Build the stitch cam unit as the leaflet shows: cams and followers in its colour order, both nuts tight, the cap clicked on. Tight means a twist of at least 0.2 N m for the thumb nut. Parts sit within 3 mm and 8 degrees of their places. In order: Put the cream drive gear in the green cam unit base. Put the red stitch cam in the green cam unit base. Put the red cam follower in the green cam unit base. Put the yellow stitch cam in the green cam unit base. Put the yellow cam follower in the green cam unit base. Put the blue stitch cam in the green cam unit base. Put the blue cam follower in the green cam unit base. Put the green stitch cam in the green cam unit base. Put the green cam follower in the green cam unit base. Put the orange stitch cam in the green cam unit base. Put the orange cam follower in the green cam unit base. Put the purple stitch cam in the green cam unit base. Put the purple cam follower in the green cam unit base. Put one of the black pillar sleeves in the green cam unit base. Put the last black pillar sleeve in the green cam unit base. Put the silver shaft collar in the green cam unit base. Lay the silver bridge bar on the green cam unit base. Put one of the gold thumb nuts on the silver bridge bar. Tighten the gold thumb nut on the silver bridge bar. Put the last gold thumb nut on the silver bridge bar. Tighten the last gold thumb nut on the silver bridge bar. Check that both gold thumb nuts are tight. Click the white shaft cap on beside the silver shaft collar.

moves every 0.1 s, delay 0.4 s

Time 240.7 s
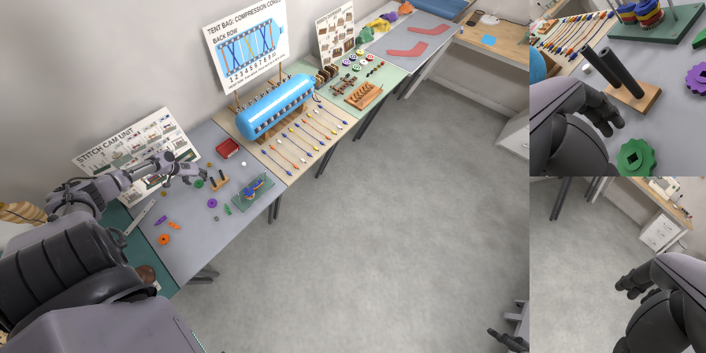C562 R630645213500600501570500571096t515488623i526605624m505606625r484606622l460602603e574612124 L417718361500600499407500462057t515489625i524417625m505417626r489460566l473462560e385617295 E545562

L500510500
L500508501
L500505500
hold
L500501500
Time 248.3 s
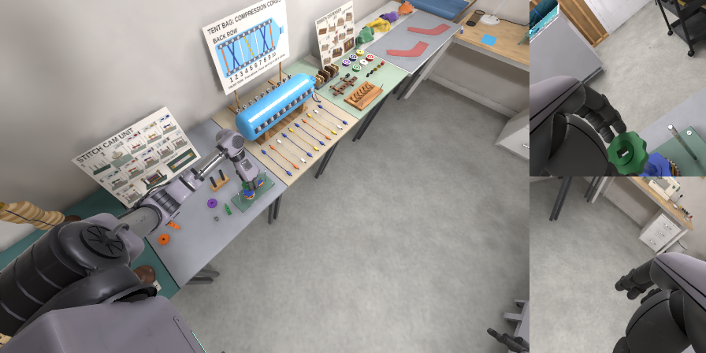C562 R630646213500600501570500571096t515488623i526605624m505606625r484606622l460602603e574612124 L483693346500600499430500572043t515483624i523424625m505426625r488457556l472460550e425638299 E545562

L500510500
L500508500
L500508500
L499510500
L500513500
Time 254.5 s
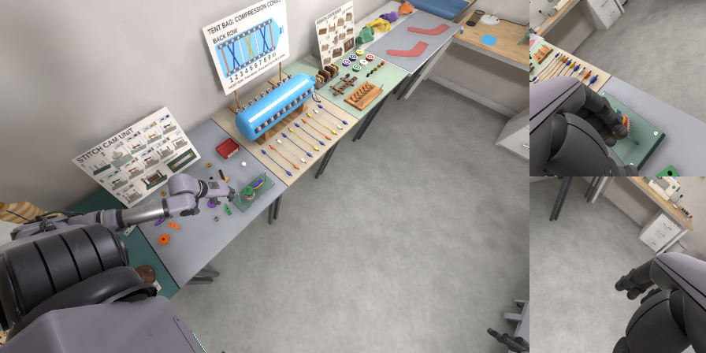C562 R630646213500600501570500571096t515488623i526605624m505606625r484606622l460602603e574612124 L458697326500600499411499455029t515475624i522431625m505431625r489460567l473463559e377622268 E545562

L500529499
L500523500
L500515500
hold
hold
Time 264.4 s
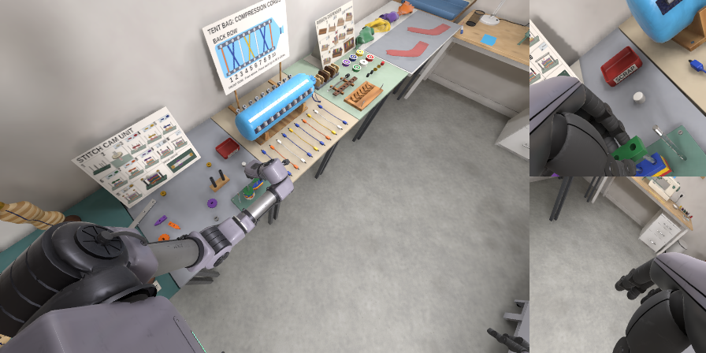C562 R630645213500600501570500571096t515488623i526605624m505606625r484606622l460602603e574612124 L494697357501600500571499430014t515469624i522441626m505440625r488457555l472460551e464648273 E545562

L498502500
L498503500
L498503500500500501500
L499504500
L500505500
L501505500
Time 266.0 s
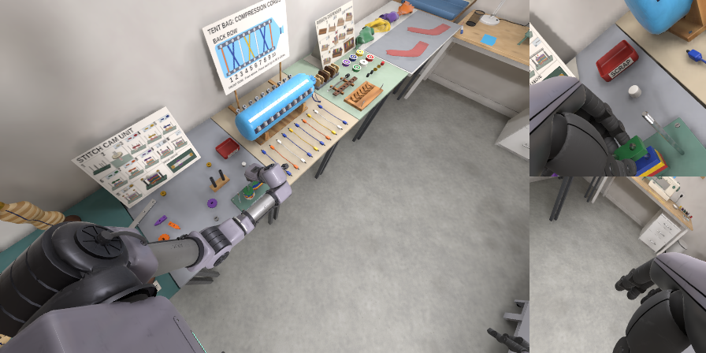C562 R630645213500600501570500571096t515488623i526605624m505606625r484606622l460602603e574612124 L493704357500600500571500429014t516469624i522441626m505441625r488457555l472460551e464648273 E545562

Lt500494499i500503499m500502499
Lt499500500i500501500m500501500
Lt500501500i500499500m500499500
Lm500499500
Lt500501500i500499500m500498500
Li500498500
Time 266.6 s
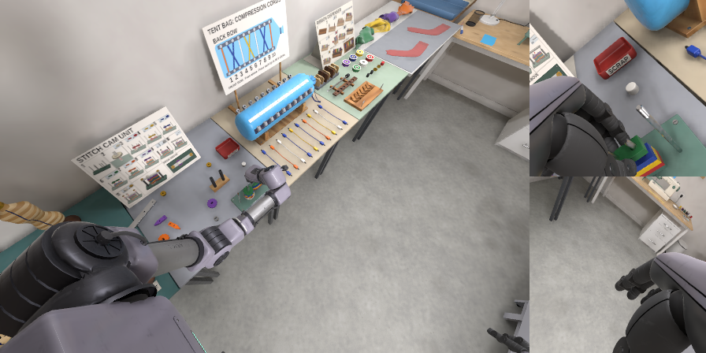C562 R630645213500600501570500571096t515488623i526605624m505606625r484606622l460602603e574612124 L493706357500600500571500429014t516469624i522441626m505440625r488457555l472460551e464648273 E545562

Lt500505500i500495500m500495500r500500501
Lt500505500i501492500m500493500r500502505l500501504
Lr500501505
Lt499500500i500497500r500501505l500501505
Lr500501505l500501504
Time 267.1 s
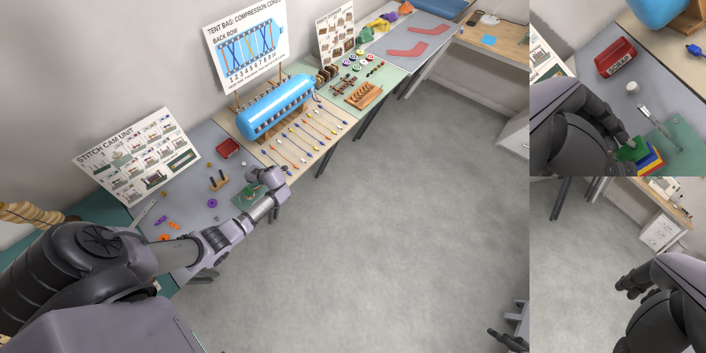C562 R630645213500600501570500571096t515488623i526605624m505606625r484606622l460602603e574612124 L493707356499600499571500429018t516471624i522439626m505438626r488457555l472460551e464648273 E545562

Lr500501505l500501504
hold
hold
L500493501r500500501
L500485501t500501500i500499500m500499500
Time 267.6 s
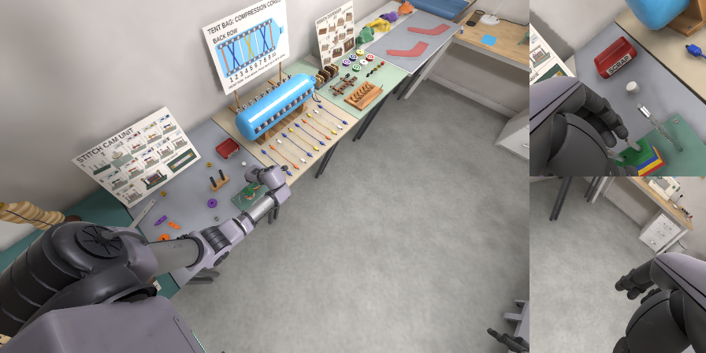C562 R630645213500600501570500571096t515488623i526605624m505606625r484606622l460602603e574612124 L493707356499600500571500429029t515475624i522431626m505431626r489459562l473461557e464648273 E545562

L500475501
L500469500
L500466499t500501500m500499500
L498467498500502500500
L497478496499508500500t500502500i500498500m500498500
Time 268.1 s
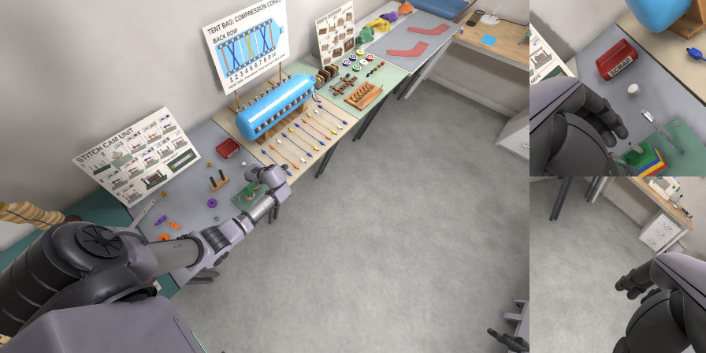C562 R630645213500600501570500571096t515488623i526605624m505606625r484606622l460602603e574612124 L493702357500600500571500429029t515475624i522431626m505431626r489460566l473462559e463648273 E545562

L495490494499515500500t500501500i500499500m500499500
L494497492500519500500t500503500i500497500m500497500
L493499491500520500500t500501500i500500499m500500499
L493499492500520500500t500504500i500497500m500497500
L493499493500520500500t500501500i500499500m500499500
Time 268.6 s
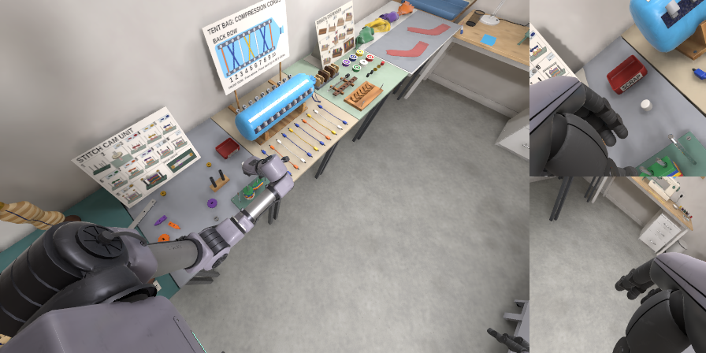C562 R630645213500600501570500571096t515488623i526605624m505606625r484606622l460602603e574612124 L492688356500600499568500426032t515476624i523430626m505430626r489460566l473462559e462648271 E545562

L493500492500520499500t500504500i500496500m500496500
L493500492500520499500t500501500i500499500m500499500
L493499492500520499500t501504500i500496500m500496500
L493499492500520500500t501501500i500499500m500499500
L494500491500520500500t500504500i500496500m500496500
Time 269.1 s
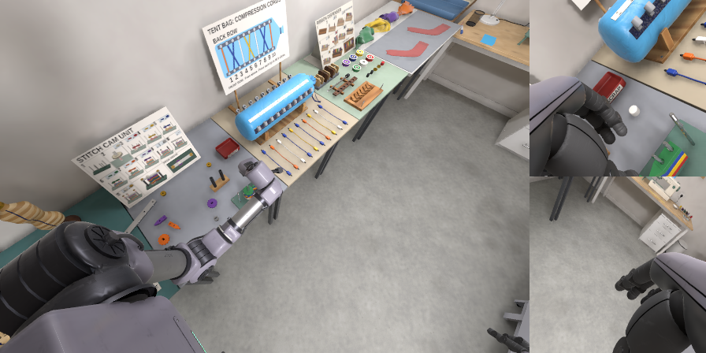C562 R630645213500600501570500571096t515488623i526605624m505606625r484606622l460602603e574612124 L489687352499600499535500406038t515480624i523427626m505427625r489460566l473462559e449652262 E545562

L494500491500519499500t500501500i500499500m500499500
L493500491500519499500t500504500i500496500m500496500
L493500492500520499500t500501500i500499500m500499500
L493500492500520500500t500504500i500496500m500496500
L493500492499520500500t500501500i500499500m500499500
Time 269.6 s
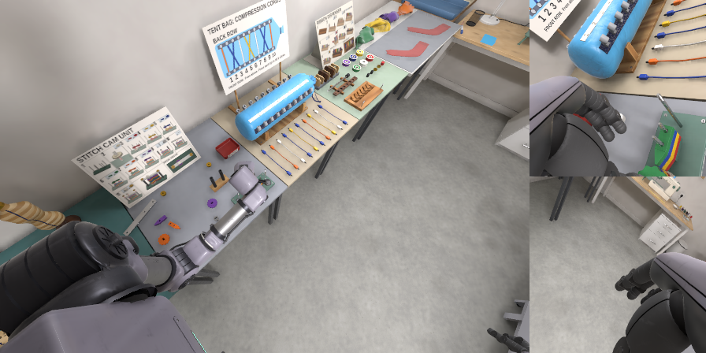C562 R630645213500600501570500571096t515488623i526605624m505606625r484606622l460602603e574612124 L485687347499600500500500400046t515484624i523423626m505422625r489460566l473462559e436653258 E545562

L492500492499520499500t500504500i500497500m500497500
L491500492500520499500i500498500
L490500492500520499500t500502500
L490501492499520500500
L489500494499520500500
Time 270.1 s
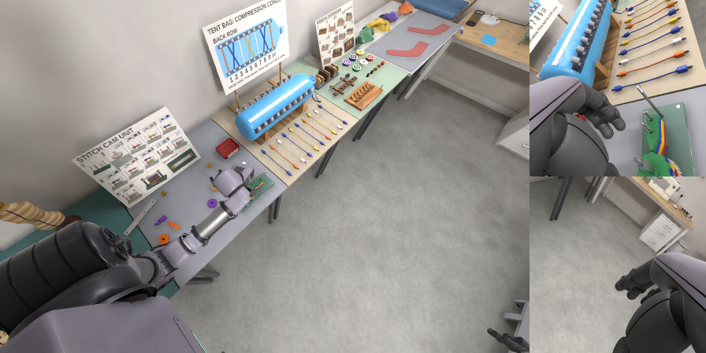C562 R630645213500600501570500571096t515488623i526605624m505606625r484606622l460602603e574612124 L482687343499600499465499406053t515487624i524419626m505419625r489460566l473462559e421650258 E545562

L489500495500520499500
L489500495500519499500
L489501494500519500500
L489501494499520500500
L489501495499520500500
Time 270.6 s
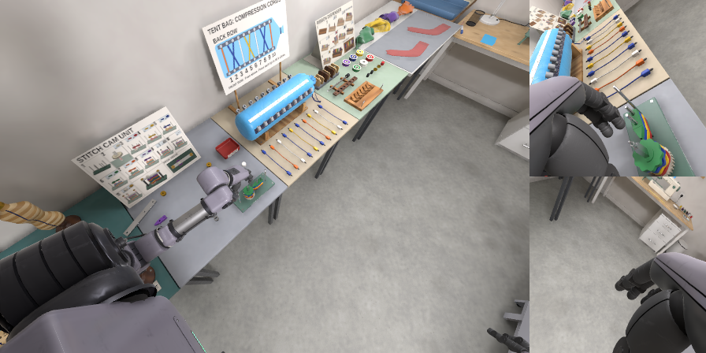C562 R630645213500600501570500571096t515488623i526605624m505606625r484606622l460602603e574612124 L478687339499600499437499422057t515489624i524418626m505417625r489460566l473462559e406645263 E545562

L489500495500520500500
L489500493500520500500
L489500493499519499500
L489500494499520499500
L489500494500520500500
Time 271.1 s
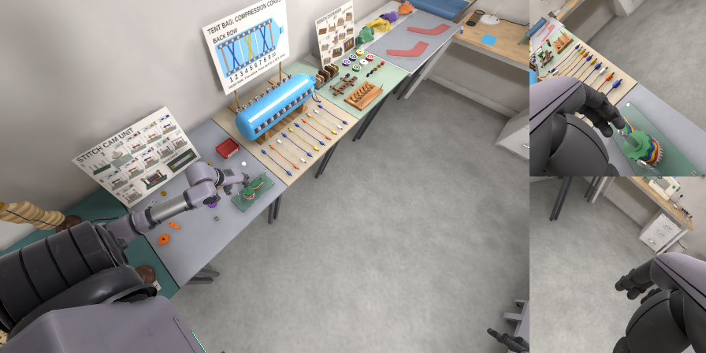C562 R630645213500600501570500571096t515488623i526605624m505606625r484606622l460602603e574612124 L472687337499600499414499449057t515489624i524418626m505417625r489460566l473462559e389632273 E545562

L489500494500519500500
L487501494499519500500
L486503495499519500500
L484505493499518500500
L482506492500517500500
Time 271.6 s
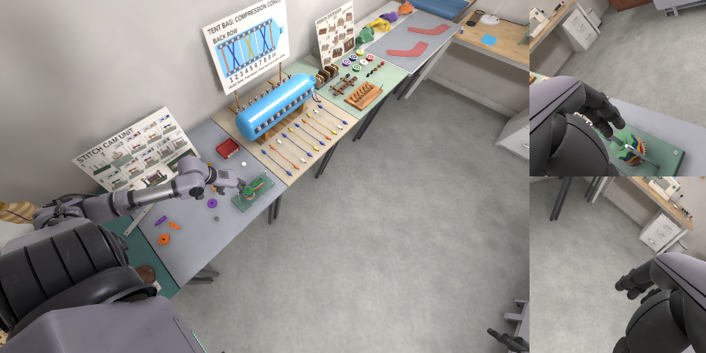C562 R630645213500600501570500571096t515488623i526605624m505606625r484606622l460602603e574612124 L466687333499600500401500486057t515489624i524418626m505417625r489460566l473462559e378614287 E545562

L481507492500517500500
L482507492500517500500
L482507492499517501500
L480507492499518501500
L479509491499520500500
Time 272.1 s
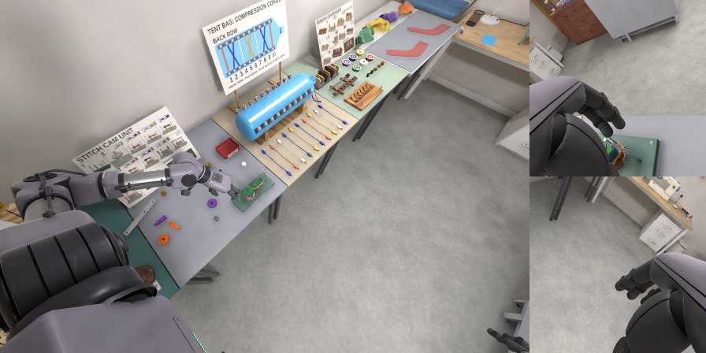C562 R630645213500600501570500571096t515488623i526605624m505606625r484606622l460602603e574612124 L459689330500600500401500514057t515489624i524418626m505417625r489460566l473462559e376604295 E545562

L479509490500520500500
L479509490500520500500
L478508490500520501500
L479508490500520500500
L479508490500520500500
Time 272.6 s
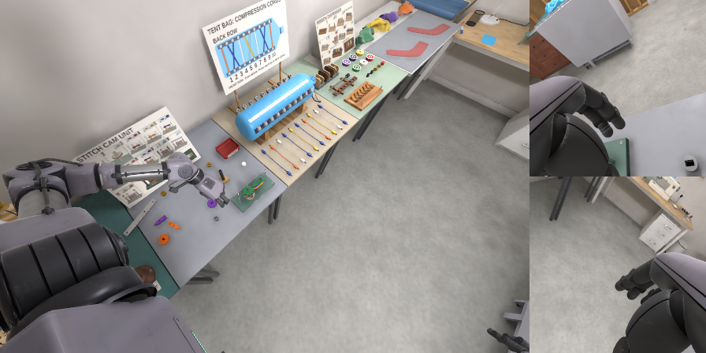C562 R630645213500600501570500571096t515488623i526605624m505606625r484606622l460602603e574612124 L449693325499600500411499545057t515489624i524418626m505417625r489460566l473462559e376600298 E545562

L478509490499520501500
L478509490500520501500
L476510488500520501500
L472510485500520501500
L472510485500519500500
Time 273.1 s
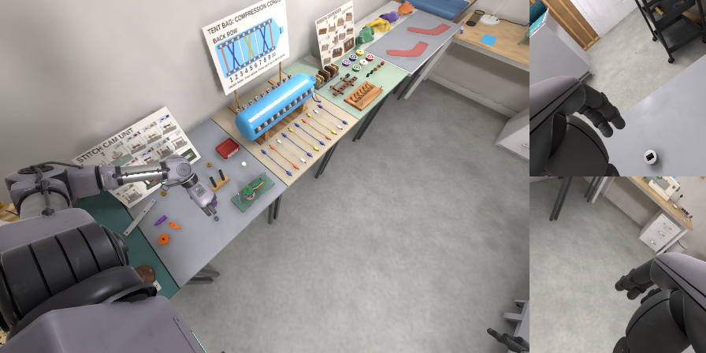C562 R630645213500600501570500571096t515488623i526605624m505606625r484606622l460602603e574612124 L439698320500600501432500573057t515489624i524418626m505417625r489460566l473462559e376602297 E545562

L472510485500519500500
L473510486500520501500
L473510485500520501500
L473510485500520501500
L472510484500520501500
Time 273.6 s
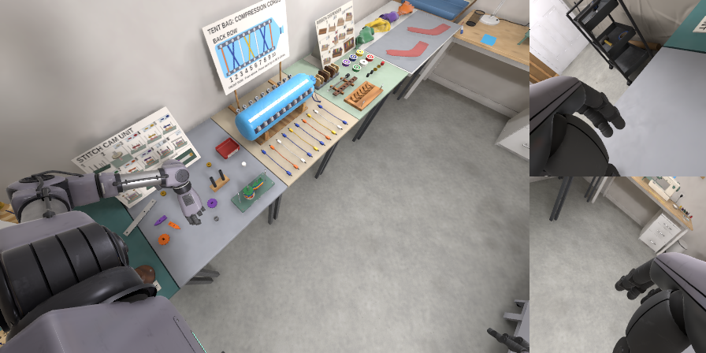C562 R630645213500600501570500571096t515488623i526605624m505606625r484606622l460602603e574612124 L426703313500600501462499592057t515489624i524418626m505417625r489460566l473462559e375605292 E545562

L472510484500519500500
L472510484500518500500
L471509483500517501500
L472508482500515501500
L471507482500514501500
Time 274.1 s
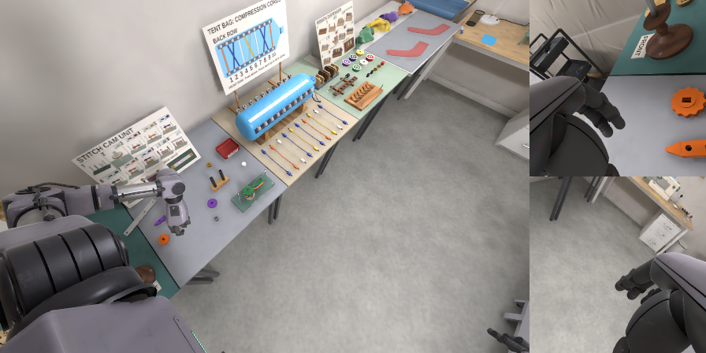C562 R630645213500600501570500571096t515488623i526605624m505606625r484606622l460602603e574612124 L412708306500600501497499600057t515489624i524418626m505417625r489460566l473462559e373608286 E545562

L471507483500513500500
L478509486500510500500
L484512490500507500500
L493512495
L497510499
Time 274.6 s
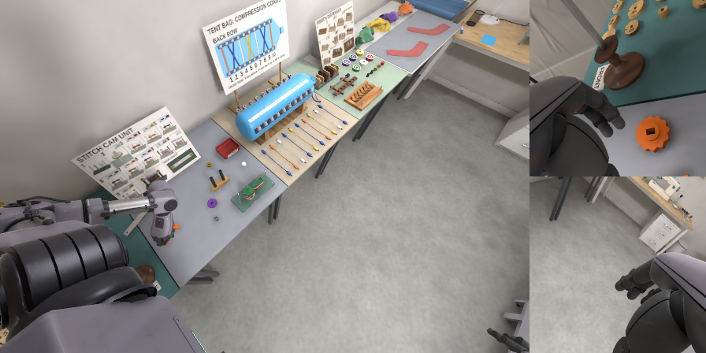C562 R630645213500600501570500571096t515488623i526605624m505606625r484606622l460602603e574612124 L397712297500600501526499597057t515489624i524418626m505417625r489460566l473462559e369607277 E545562

L500506500
hold
L500500500
hold
hold
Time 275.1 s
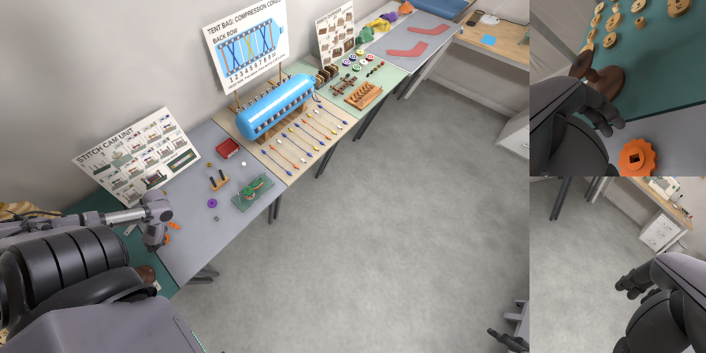C562 R630645213500600501570500571096t515488623i526605624m505606625r484606622l460602603e574612124 L390718292500600501536499593057t515489624i524418626m505417625r489460566l473462559e370612270 E545562

hold
L500502500
L500505499
L500508499
L500509499
L500509500
L499509500
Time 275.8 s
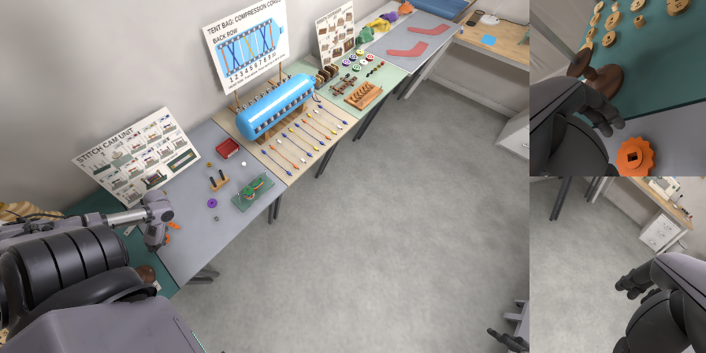C562 R630645213500600501570500571096t515488623i526605624m505606625r484606622l460602603e574612124 L390719292500600501536499593057t515489624i524418626m505417625r489460566l473462559e370613269 E545562

L500508500
L500506499
L500504499
L500502500i500499500
hold
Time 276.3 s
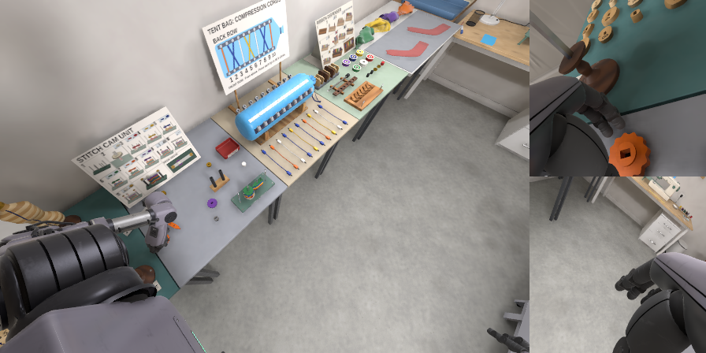C562 R630645213500600501570500571096t515488623i526605624m505606625r484606622l460602603e574612124 L390723292500600501536499593057t515489624i524418626m505417625r489460566l473462559e373617266 E545562

hold
Lt500496500i500503500m500503500
Lt500495500i500505500m500505500
hold
Lt500495500i500505500m500505500
Lt500495500m500505500
Li500505500m500505500
Lt500495500i500505500m500505500
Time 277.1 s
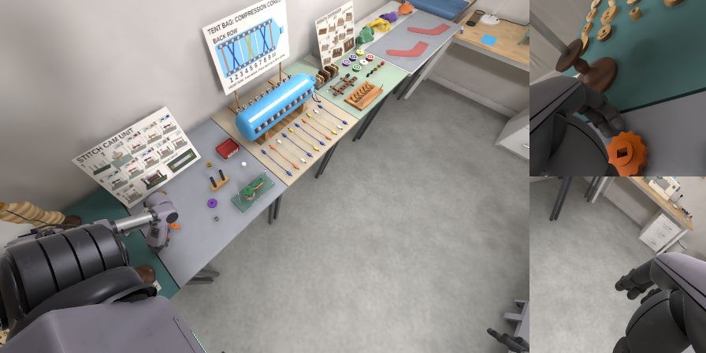C562 R630646213500600501570500571096t515488623i526605624m505606625r484606622l460602603e574612124 L390724292500600500536500593053t515488624i524419626m505420625r489460566l473462559e374619265 E545562

Lt501500500i500505500m500499500
Li500505500m500499500
Li499506500
hold
Li499506500
Li499507499
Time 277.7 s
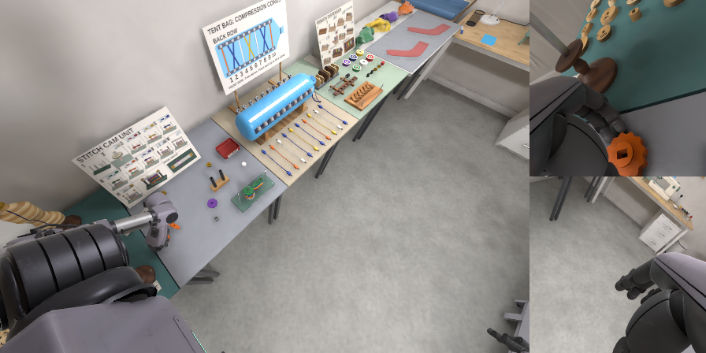C562 R630646213500600501570500571096t515488623i526605624m505606625r484606622l460602603e574612124 L389724292500600500536500593047t514486625i523422626m505425625r489460566l473462559e374619265 E545562

hold
Li499507499
L501500501t500496500i500502500m500502500
L502495501t500491499i500504499m500504499r500500498l500500499
L501491500t501486498i500506499m500505499r500500497l500500497
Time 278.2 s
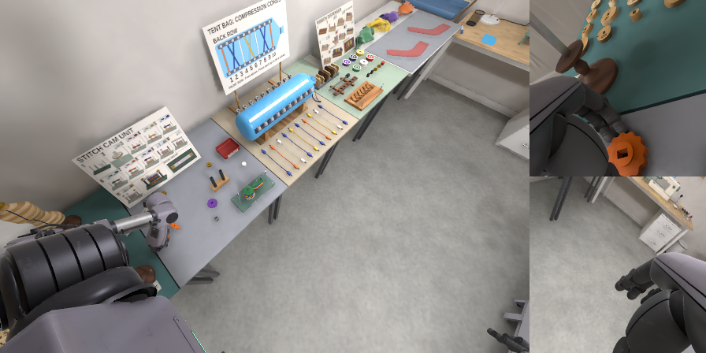C562 R630646213500600501570500571096t515488623i526605624m505606625r484606622l460602603e574612124 L389724292499600500536500593046t515486625i523425626m505425625r489460566l473462559e374619265 E545562

L500488499
L499489500i499508499m500506499r500500497l500500498
L500489500r500500497l500500498
L499492500l500500498
L500496500r500500497l500500498
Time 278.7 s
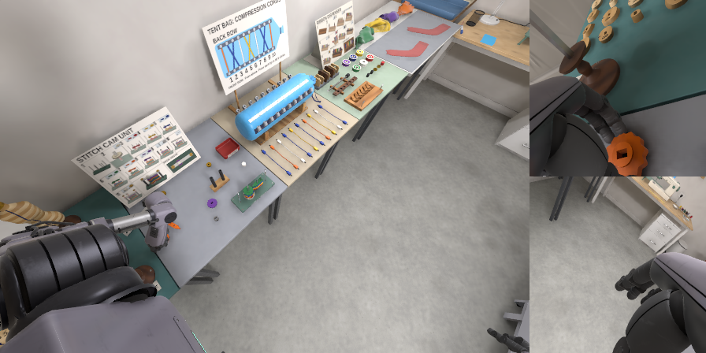C562 R630645213500600501570500571096t515488623i526605624m505606625r484606622l460602603e574612124 L390721292500600501536499593043t515484624i523426625m505426625r489460564l473462557e371615267 E545562

L500499500
Lr500499497l500499498
hold
L504498502500499500500
L511495507500496500500r500499498l500499498
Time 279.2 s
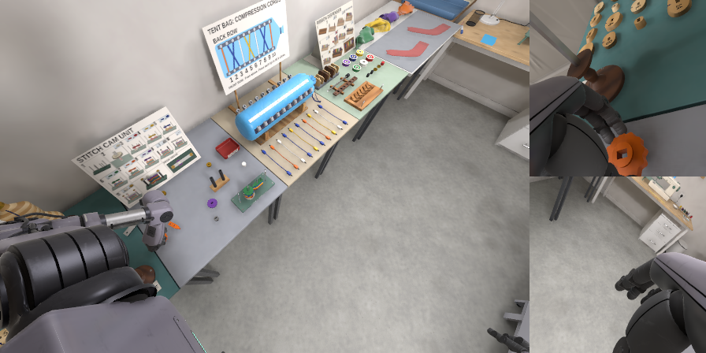C562 R630645213500600501570500571096t515488623i526605624m505606625r484606622l460602603e574612124 L390718292500600501536499593043t515484624i523426626m505427625r489460560l473462554e369611270 E545562

L521491513500491500500
L529487518500487500500
L534485521500485500500
L535485521500484500500
L531488518500483500500
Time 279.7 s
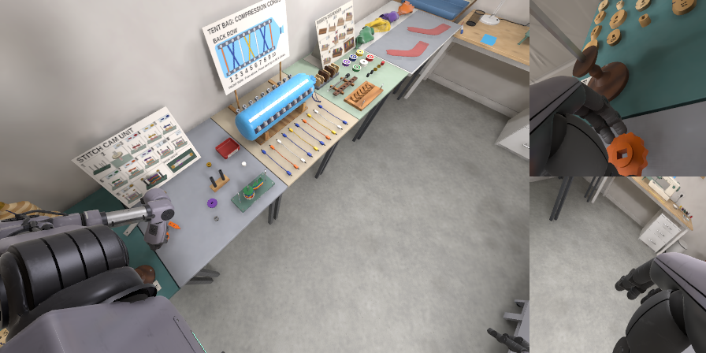C562 R630645213500600501570500571096t515488623i526605624m505606625r484606622l460602603e574612124 L393716294500600501532499595043t515484624i523426626m505427625r488458556l472461551e369611271 E545562

L527490515500483500500
L525491514500483499500
L525491512499483499500
L525491513500483499500
L525491513500483500500
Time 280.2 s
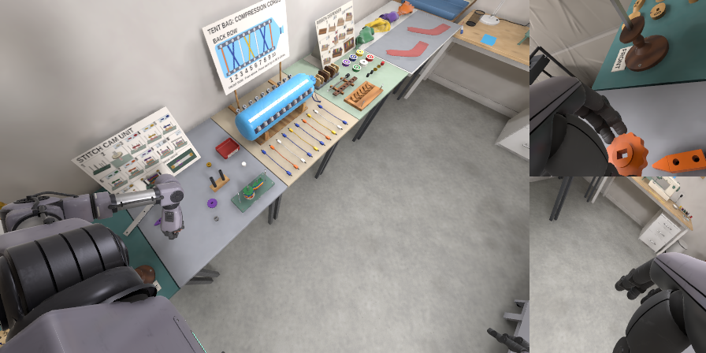C562 R630645213500600501570500571096t515488623i526605624m505606625r484606622l460602603e574612124 L410709304499600501502499600043t515484624i523426626m505427625r488458556l472460551e373609283 E545562

L525491512500483500500
L525491511500482499500
L525491511500482499500
L525491512500483500500
L527490513500483500500
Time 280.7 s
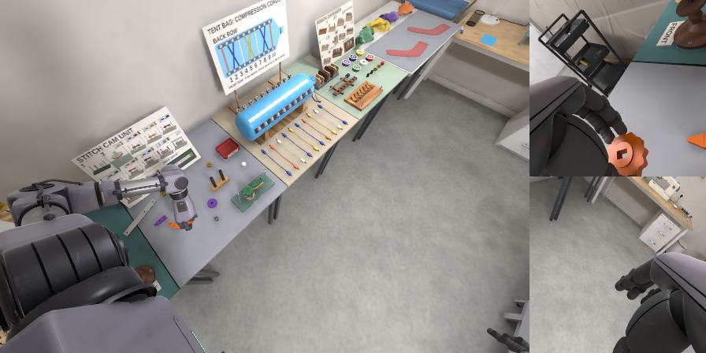C562 R630645213500600501570500571096t515488623i526605624m505606625r484606622l460602603e574612124 L421705310499600501475499597043t515484624i523426626m505427625r488458556l472460551e374608289 E545562

L527489513500483499500
L528487514500483499500
L530485515500483500500
L532485516500483500500
L532486515500483500500
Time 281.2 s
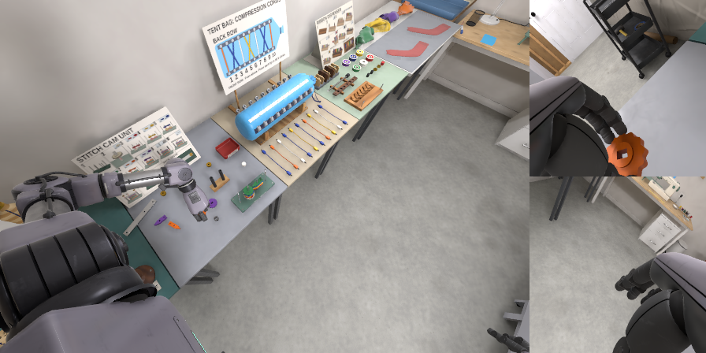C562 R630645213500600501570500571096t515488623i526605624m505606625r484606622l460602603e574612124 L436699317499600500443499582043t515484624i523426626m505427625r488458556l472460551e376606294 E545562

L534486515500483499500
L534486516501483499500
L532488517501485500500
L529493516500490500500
L526496516500495499500
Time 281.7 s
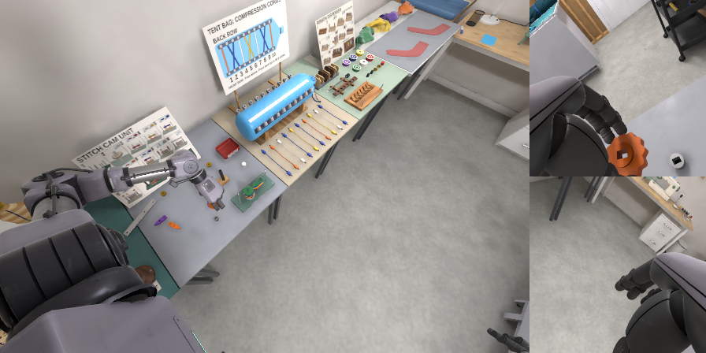C562 R630645213500600500570500571096t515488623i526605624m505606625r484606622l460602603e574612124 L452692325499600499421499562043t515484624i523426626m505427625r488458556l472460551e379609296 E545562

L523499517
L523500518
L525501519
L525500519
L525500520
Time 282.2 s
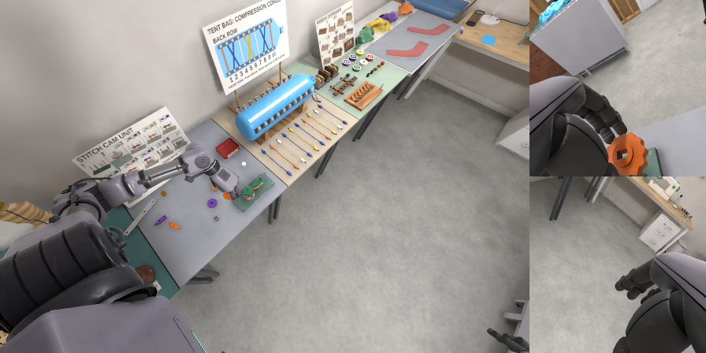C562 R630645213500600500570500571096t515488623i526605624m505606625r484606622l460602603e574612124 L466688333499600499413500548043t515484624i523426626m505427625r488458556l472460551e387619295 E545562

L522502517
L520505514
L514507509
L508507504
L502506501
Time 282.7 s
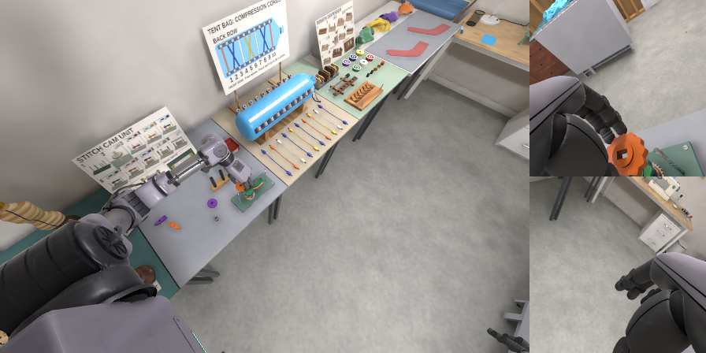C562 R630645213500600500570500571096t515488623i526605624m505606625r484606622l460602603e574612124 L479689343500600499413500549043t515484624i523426626m505427625r488458556l472460551e409634296 E545562

hold
Lt503487499m500505498r500499500l500499500
hold
hold
L499503499500499501500
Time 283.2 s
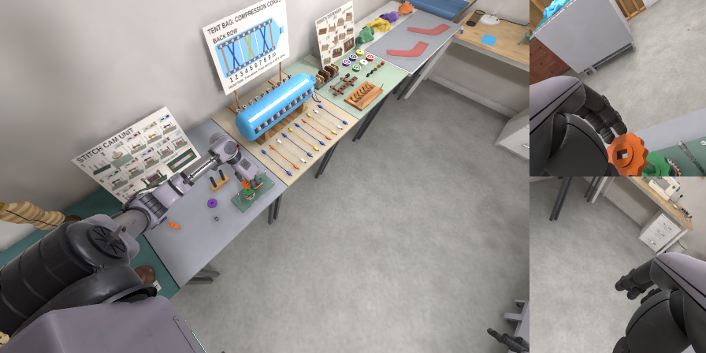C562 R630645213500600501570500571096t515488623i526605624m505606625r484606622l460602603e574612124 L483692346500600499413500549043t515484624i523426626m505427625r488458556l472460551e416637296 E545562

L499506499t500487498
L500510499499499500500
L501512500
L500513500
L500513499
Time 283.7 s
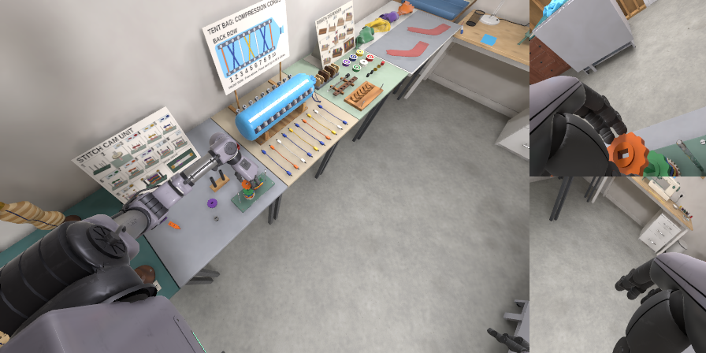C562 R630645213500600501570500571096t515488623i526605624m505606625r484606622l460602603e574612124 L483692346499600500412499548043t516485625i523426626m505427625r488457556l472459551e416638295 E545562

L500511500
L500509501
L500509501
L500509500
L500511500
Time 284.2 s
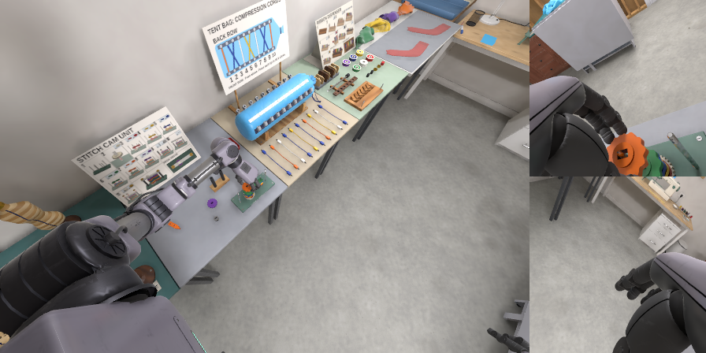C562 R630645213500600501570500571096t515488623i526605624m505606625r484606622l460602603e574612124 L483699345499600499412500547043t515484625i523426626m505427625r488457556l472459551e419639294 E545562

L500512500
L499514499
L499513499
L499509499
hold
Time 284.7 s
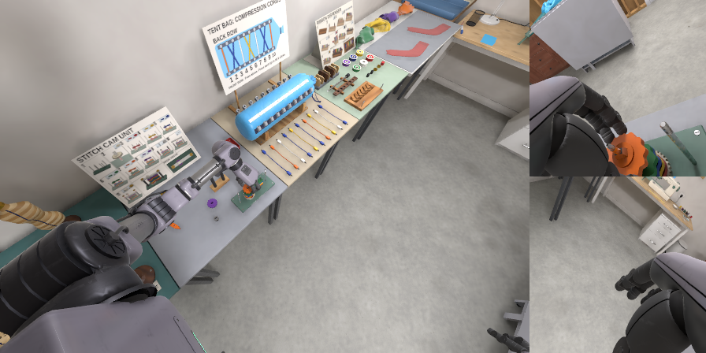C562 R630645213500600501570500571096t515488623i526605624m505606625r484606622l460602603e574612124 L483704345499600499412500548043t515484625i523426626m505427625r488457556l472459551e422641293 E545562

hold
Lt501491499i500505499m500504499
Lt500497500i500502500m500501500
Lt500501500i500499500m500499500
hold
Li500499500m500499500
Lt500501500i500499500m500499500
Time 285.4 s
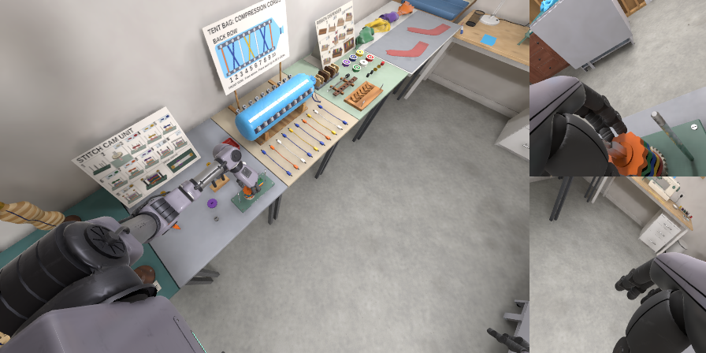C562 R630646213500600501570500571096t515488623i526605624m505606625r484606622l460602603e574612124 L483707345499600499412500548043t515485624i523426625m505427624r488457556l472459551e424641293 E545562

L500500500t500503500i500497500m500497500
Lt500505500i501494500m500494500r500501503l500501502
Lt500502500r500501505l501502505
Lr500501505l501503505
Lt500498500r500501505l500502505
Lr500501505l500501504
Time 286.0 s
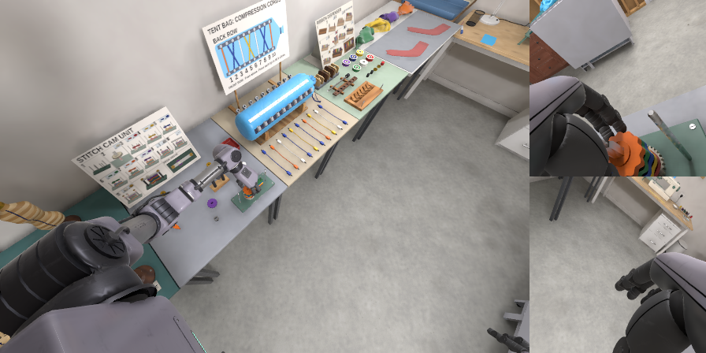C562 R630645213500600501570500571096t515488623i526605624m505606625r484606622l460602603e574612124 L483708345499600499412500547050t515488624i523423626m505423625r488457556l472459551e424641293 E545562

Lm500500501r500501504
hold
Lr500501501
L500499500
L500493500
